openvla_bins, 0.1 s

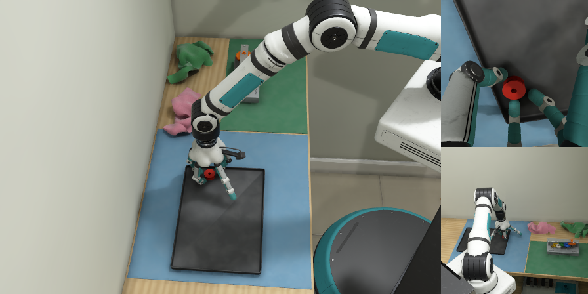R -33 77 1594, 3 63 77, -95 26 -17, 41, tips 0 -29 147, 113 -37 129, 17 23 147, -17 23 147, -112 -37 130. Camera 1307, -3 -63 -78

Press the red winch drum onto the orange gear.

128 128 128 128 128 128 63 128 130 128 128 128 128 127 127 128 130 126 128 128 128 128
